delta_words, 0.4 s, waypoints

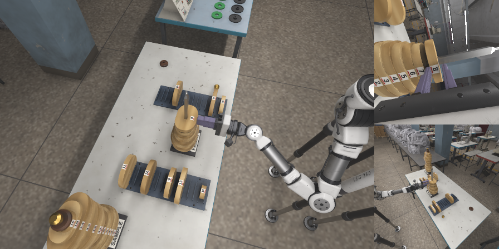R 61 819 470, -97 1 25, -1 -100 0, 26. Base. Camera 1057, 1 88 48, 100 -1 0

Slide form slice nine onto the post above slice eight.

R right 13 near 22 ccw 1 tipright 3 open 9
